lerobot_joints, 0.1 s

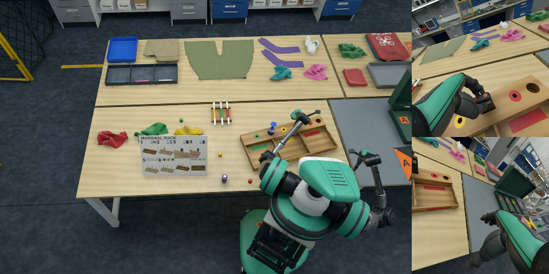R joints 50 37 -25 130 40 -114 45, 451 -168 256, 0 0 -100, 100 0 0, 96, tips 15 -12 123, 21 106 124, 4 106 125, -13 107 122, -28 104 102. L joints 43 13 -14 90 -3 -88 65, 648 238 136, 26 -22 -94, -66 -75 0, 15, tips 15 -33 124, 23 -62 125, 6 -63 125, -10 -43 56, -22 -42 51. Torso joints 258. Base. Camera -669 169 1725, 45 29 -84, 54 -84 0
{"right_j1.pos": 49.9, "right_j2.pos": 36.8, "right_j3.pos": -24.6, "right_j4.pos": 130.3, "right_j5.pos": 40.1, "right_j6.pos": -113.9, "right_j7.pos": 44.6, "right_grip.pos": 100, "right_thumb_x.pos": 14.9, "right_thumb_y.pos": -12.0, "right_thumb_z.pos": 123.1, "right_index_x.pos": 21.1, "right_index_y.pos": 105.6, "right_index_z.pos": 124.2, "right_middle_x.pos": 3.9, "right_middle_y.pos": 106.2, "right_middle_z.pos": 125.3, "right_ring_x.pos": -12.6, "right_ring_y.pos": 106.7, "right_ring_z.pos": 121.6, "right_little_x.pos": -28.2, "right_little_y.pos": 104.4, "right_little_z.pos": 102.2, "left_j1.pos": 42.8, "left_j2.pos": 13.4, "left_j3.pos": -14.0, "left_j4.pos": 89.8, "left_j5.pos": -3.0, "left_j6.pos": -88.5, "left_j7.pos": 64.7, "left_grip.pos": 15, "left_thumb_x.pos": 14.8, "left_thumb_y.pos": -32.9, "left_thumb_z.pos": 124.3, "left_index_x.pos": 23.5, "left_index_y.pos": -62.4, "left_index_z.pos": 125.0, "left_middle_x.pos": 5.9, "left_middle_y.pos": -62.8, "left_middle_z.pos": 125.0, "left_ring_x.pos": -10.2, "left_ring_y.pos": -42.8, "left_ring_z.pos": 56.1, "left_little_x.pos": -21.9, "left_little_y.pos": -42.0, "left_little_z.pos": 50.6, "t1.pos": 258.2, "forward.pos": 0.0, "left.pos": 0.0, "turn_left.pos": 0.0}

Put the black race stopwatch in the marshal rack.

{"right_j1.pos": 49.9, "right_j2.pos": 36.8, "right_j3.pos": -24.6, "right_j4.pos": 130.3, "right_j5.pos": 40.1, "right_j6.pos": -113.9, "right_j7.pos": 44.6, "right_grip.pos": 100, "right_thumb_x.pos": 14.9, "right_thumb_y.pos": -11.9, "right_thumb_z.pos": 123.1, "right_index_x.pos": 21.1, "right_index_y.pos": 105.6, "right_index_z.pos": 124.3, "right_middle_x.pos": 3.9, "right_middle_y.pos": 106.2, "right_middle_z.pos": 125.3, "right_ring_x.pos": -12.6, "right_ring_y.pos": 106.7, "right_ring_z.pos": 121.6, "right_little_x.pos": -28.2, "right_little_y.pos": 104.3, "right_little_z.pos": 102.2, "left_j1.pos": 42.4, "left_j2.pos": 13.1, "left_j3.pos": -14.0, "left_j4.pos": 88.8, "left_j5.pos": -3.3, "left_j6.pos": -87.8, "left_j7.pos": 65.2, "left_grip.pos": 0, "left_thumb_x.pos": 16.4, "left_thumb_y.pos": -51.4, "left_thumb_z.pos": 118.1, "left_index_x.pos": 22.1, "left_index_y.pos": -52.2, "left_index_z.pos": 121.4, "left_middle_x.pos": 5.5, "left_middle_y.pos": -53.5, "left_middle_z.pos": 121.2, "left_ring_x.pos": -10.5, "left_ring_y.pos": -42.2, "left_ring_z.pos": 56.0, "left_little_x.pos": -21.5, "left_little_y.pos": -42.0, "left_little_z.pos": 50.5, "t1.pos": 258.2, "forward.pos": 0.2, "left.pos": 0.0, "turn_left.pos": 0.0}
